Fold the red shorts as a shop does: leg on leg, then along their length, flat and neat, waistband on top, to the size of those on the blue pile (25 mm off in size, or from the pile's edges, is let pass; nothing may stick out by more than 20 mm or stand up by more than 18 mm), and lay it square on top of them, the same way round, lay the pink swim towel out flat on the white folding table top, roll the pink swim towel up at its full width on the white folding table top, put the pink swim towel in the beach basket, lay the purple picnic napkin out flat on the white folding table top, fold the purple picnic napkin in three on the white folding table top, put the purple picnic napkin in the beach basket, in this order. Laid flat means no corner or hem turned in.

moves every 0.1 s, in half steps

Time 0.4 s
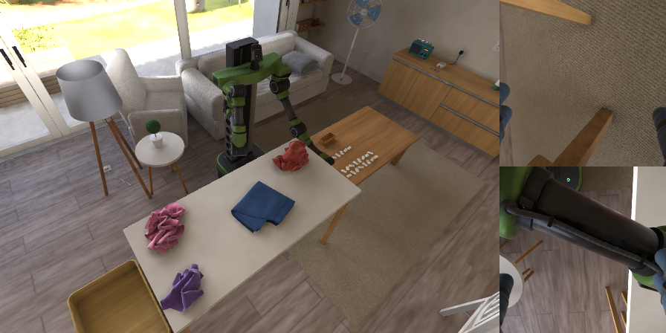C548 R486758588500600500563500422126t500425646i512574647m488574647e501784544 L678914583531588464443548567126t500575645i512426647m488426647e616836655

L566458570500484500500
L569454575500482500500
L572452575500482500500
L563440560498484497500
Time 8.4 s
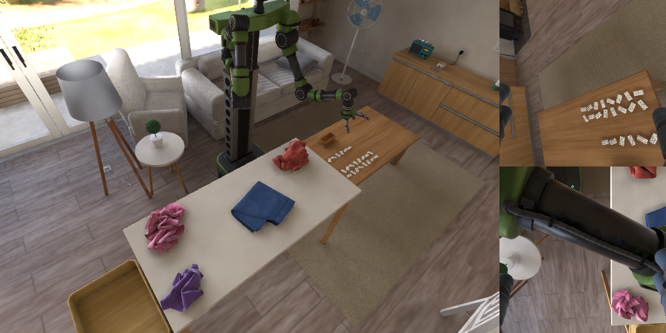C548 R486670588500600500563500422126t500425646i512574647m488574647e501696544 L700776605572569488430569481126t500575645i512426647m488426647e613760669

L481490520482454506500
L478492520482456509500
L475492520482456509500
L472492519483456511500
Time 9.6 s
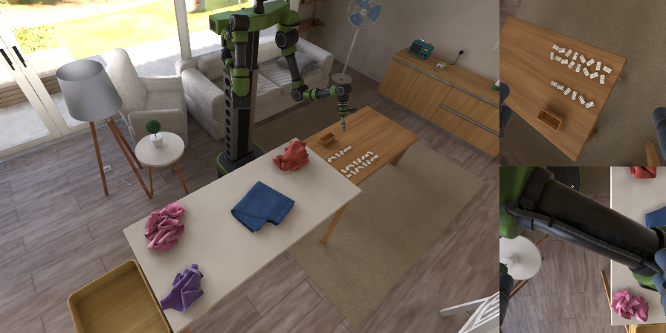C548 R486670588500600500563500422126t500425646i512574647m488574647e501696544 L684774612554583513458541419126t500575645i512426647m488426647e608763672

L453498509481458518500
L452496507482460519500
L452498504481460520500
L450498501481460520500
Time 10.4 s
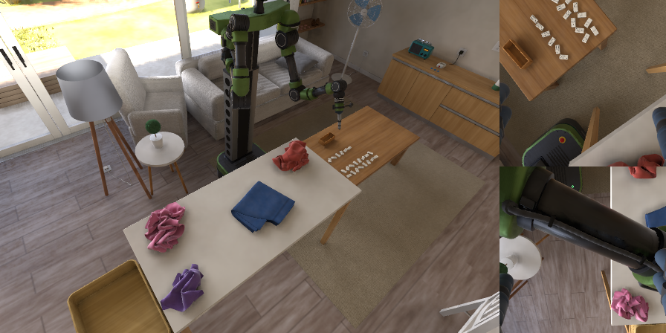C548 R486670588500600500563500422126t500425646i512574647m488574647e501696544 L667772612527595513493515401126t500575645i512426647m488426647e604766674

L444492493480462526500
L445492492480464526500
L444490491480464526500
L444488488480464526500
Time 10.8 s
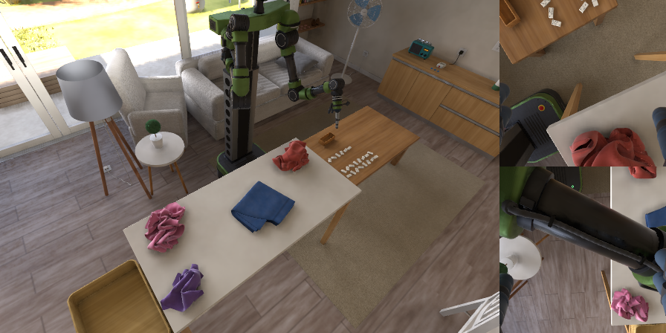C548 R486670588500600500563500422126t500425646i512574647m488574647e501696544 L658771610511599506512504401126t500575645i512426647m488426647e602767675

L446486489483466526500
L460490491488476520500
hold
hold
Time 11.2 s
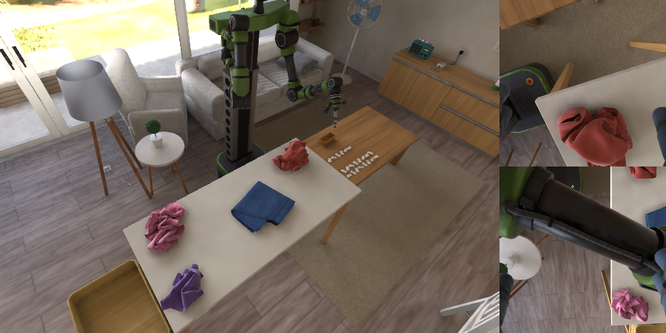C548 R486670588500600500563500422126t500425646i512574647m488574647e501696544 L652769608500600500524500403126t500575645i512426647m488426647e601768676

hold
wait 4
L499504506
hold
hold
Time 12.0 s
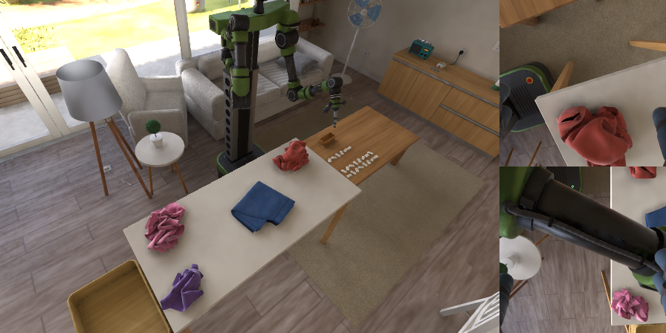C548 R486670588500600500563500422126t500425646i512574647m488574647e501696544 L651769609500600500524500403126t500575645i512426647m488426647e601768676

hold
hold
R494502502513502507500
R491502502527506515500
R488502501539508520500
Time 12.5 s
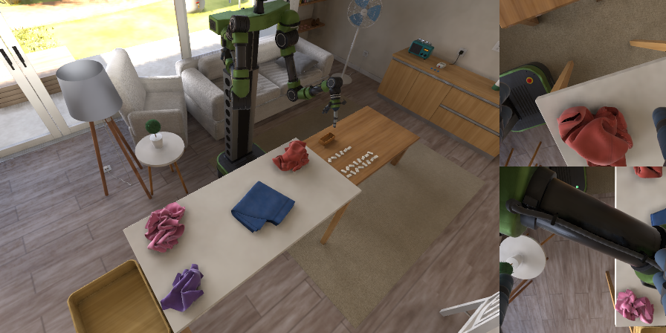C548 R485670588498600503562504422126t500425646i512574647m488574647e501699545 L651769609500600500524500403126t500575645i512426647m488426647e601768676

R486500501541508523500
R484496502541508526500
R482492504539508527500
R482486504539506530500
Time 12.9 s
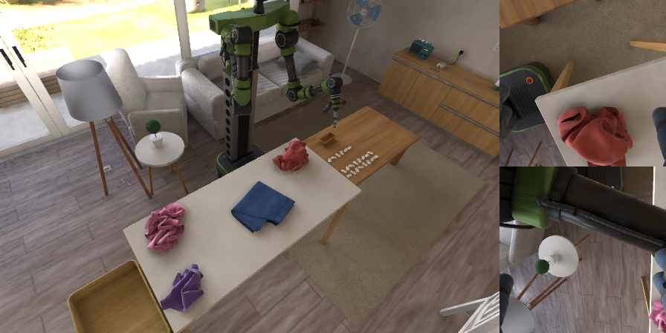C548 R482670588484595529555532423126t500425646i512574647m488574647e503709547 L652769609500600500524500403126t500575645i512426647m488426647e601768676

R482482504538506531500
R481478502537504534500
R482474499537504534500
R481470495536502536500
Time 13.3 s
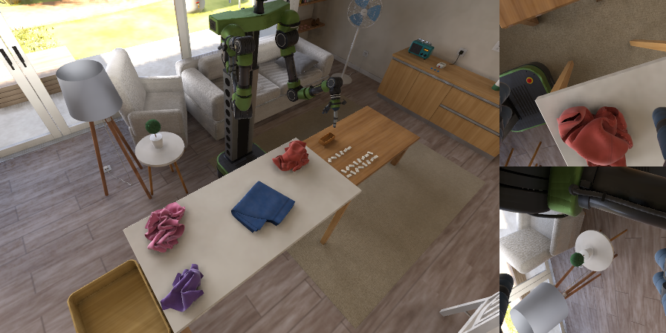C548 R479666589469582548545557431126t500425646i512574647m488574647e504717551 L651769609500600500524500403126t500575645i512426647m488426647e601768676

R482466494534500537500
R484464490533498538500
R486462488533496538500
R488458484533494538500
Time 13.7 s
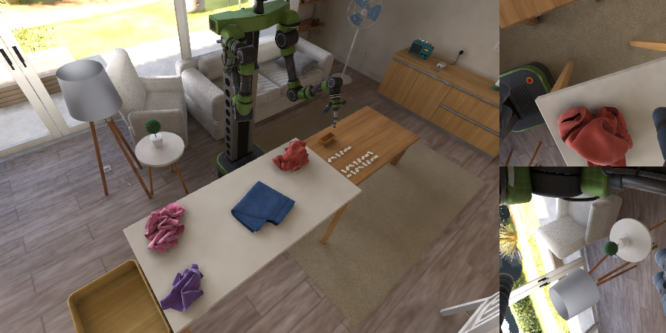C548 R476660587454564562531577444126t500425646i512574647m488574647e505724554 L651769609500600500524500403126t500575645i512426647m488426647e601768676

R488456481531492539500
R490454477528492539500
R492454473528490539500
R494454469528488539500
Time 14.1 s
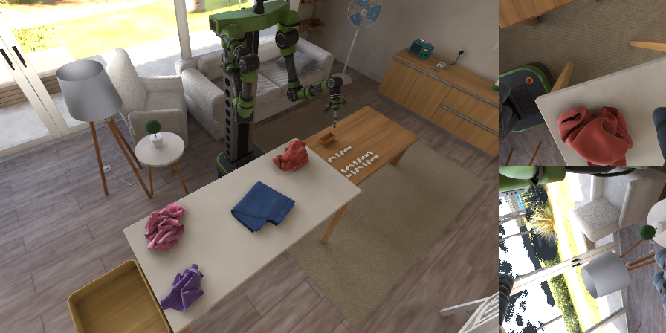C548 R474651583440541569515590459126t500425646i512574647m488574647e506730557 L652769609500600500524500403126t500575645i512426647m488426647e601768676

R496454462528486539500
R498452458528484539500
R502452455528482539500
R504454451528482539500
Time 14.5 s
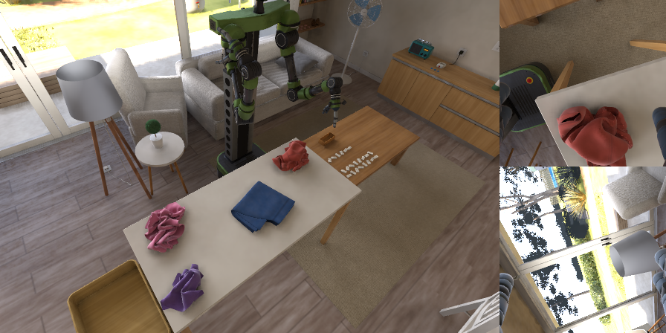C548 R473643576428516568498597475126t500425646i512574647m488574647e506735560 L651769609500600500524500403126t500575645i512426647m488426647e601768676

R508454448527480537500
R509456444527478537500
R513456442526476536500
R517460438526476536500
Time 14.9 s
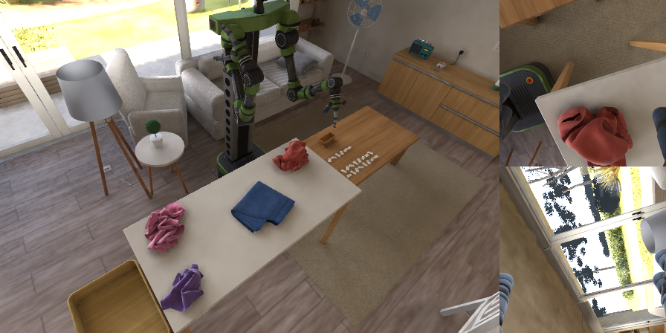C548 R475635567420490559479597488126t500425646i512574647m488574647e507739563 L651769609500600500524500403126t500575645i512426647m488426647e601768676

R520460435527474535500
R525464435526474533500
R528468432528472532500
R529472431526472530500
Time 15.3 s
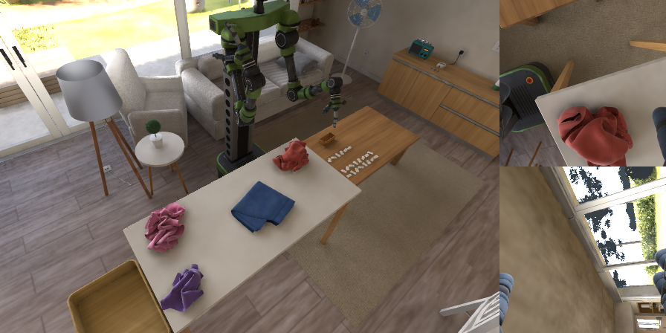C548 R478628555416467544463593498126t500425646i512574647m488574647e508742566 L652769609500600500524500403126t500575645i512426647m488426647e601768676

R531474427526470530500
R535478424525470529500
R539482423527468527500
R543488423527468527500
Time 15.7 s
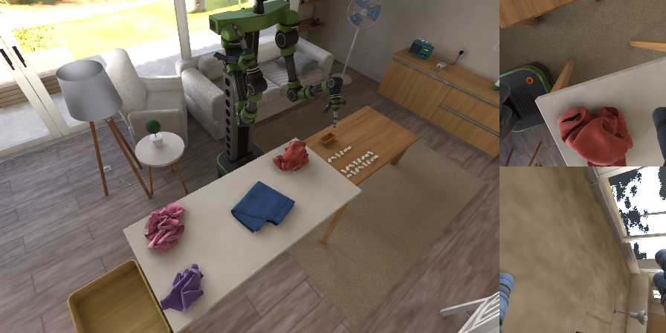C548 R484624542418449524448585504126t500425646i512574647m488574647e508744569 L651769609500600500524500403126t500575645i512426647m488426647e601768676

R545494421528468526500
R546498420528466526500
R549502420530466525500
R554508419530466522500
